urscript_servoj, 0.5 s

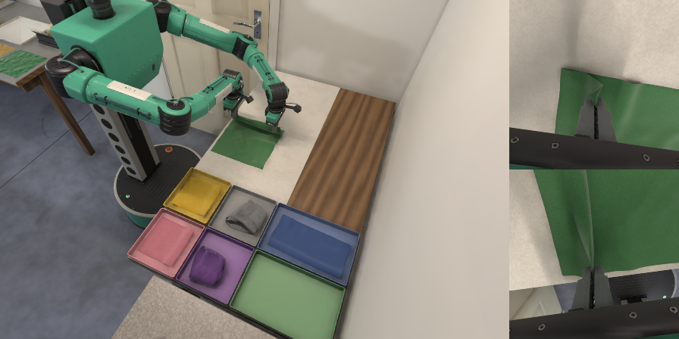R joints 82 -3 -102 87 82 -76 91, 478 164 52, 0 4 -100, 2 -100 -4, 3. L joints 65 25 -70 76 65 -94 46, 683 162 54, 0 4 -100, 1 -100 -4, 2. Torso joints 622. Base. Camera 1026 -761 1013, -27 55 -79, 90 43 0
servoj([1.4291, -0.0575, -1.7820, 1.5108, 1.4350, -1.3216, 1.5813]) # right
rq_move(248) # right
servoj([1.1426, 0.4446, -1.2199, 1.3245, 1.1292, -1.6489, 0.8110]) # left
rq_move(250) # left
set_torso([0.622])
set_base([0.000, 0.000, 0.0000])

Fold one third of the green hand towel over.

servoj([1.3999, 0.0469, -1.7639, 1.6160, 1.3768, -1.1749, 1.5889]) # right
rq_move(243) # right
servoj([1.1826, 0.3735, -1.2972, 1.2759, 1.0486, -1.7321, 0.8502]) # left
rq_move(255) # left
set_base([0.000, 0.000, -0.0002])
